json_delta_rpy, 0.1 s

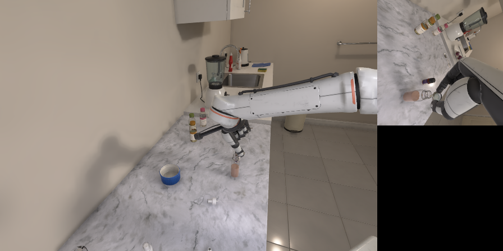R 575 150 141, -15 -37 -92, 92 -40 1, 12, tips 22 42 177, 22 86 178, 10 64 89, -14 61 79, -31 59 72. Camera 72 555 612, 81 -32 -49, -40 -92 -7

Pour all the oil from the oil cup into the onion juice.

{"arm": {"position": {"x": 0.0, "y": 0.7, "z": -0.7}, "rotation": {"roll": -2.3, "pitch": 1.1, "yaw": -0.1}, "grip": 0.00}}
